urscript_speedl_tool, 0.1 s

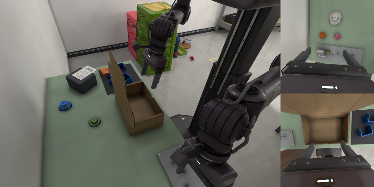R 37 418 529, -19 98 -10, -41 1 91, 90. L 135 435 115, -10 95 -30, -37 25 90, 110. Base. Camera 1396, 0 69 72, 100 0 0

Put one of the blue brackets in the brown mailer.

speedl(in_tool([-0.010, 0.190, 0.078, 0.07, 0.44, -0.15]), a=5) # right
rq_move(51) # right
speedl(in_tool([-0.040, 0.092, -0.081, 0.63, 0.62, 0.25]), a=5) # left
rq_move(93) # left
set_base([-0.003, -0.005, -0.01])
